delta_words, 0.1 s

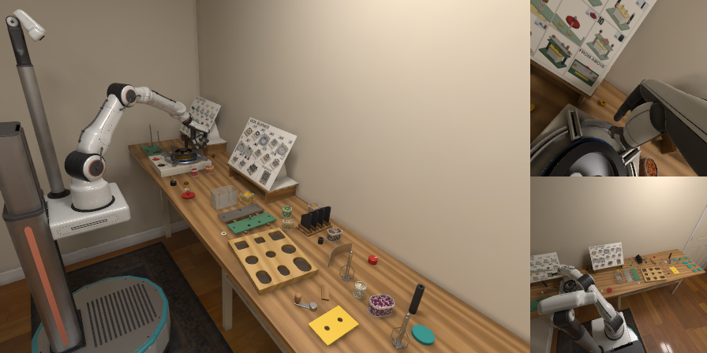R -387 637 1838, 3 100 3, 83 -5 55, 4, tips 22 48 176, 23 84 178, 10 62 93, -14 59 82, -31 58 75. Base. Camera 748, 2 41 91, 100 -5 0

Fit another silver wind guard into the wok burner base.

R up 24 near 1 tipaway 0 open 2t499499500i500502500m499500507r500498508l501498507 B500500500
